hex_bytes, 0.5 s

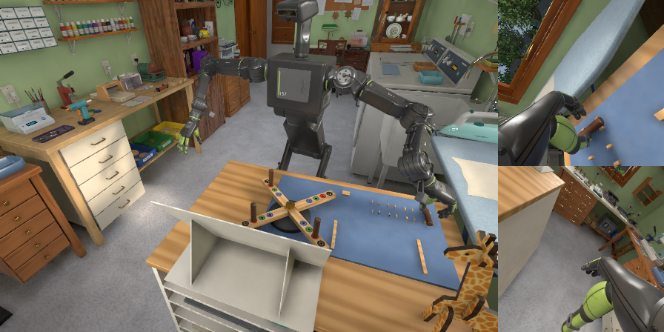R -314 640 1145, 0 100 0, -54 0 -84, 96, tips 15 -12 123, 21 106 124, 4 106 125, -13 107 122, -28 104 102. L 601 614 611, 14 97 19, -93 7 35, 34, tips 15 -22 125, 24 -71 125, 7 -71 125, -10 -40 66, -22 -39 59. Base. Camera 1503, -2 56 83, 100 3 0

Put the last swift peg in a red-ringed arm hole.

80080080080080080000080080080080080080080080080080080080080080080081781D8A1800800800A60800800800800800800800800800800800800800800800800800800
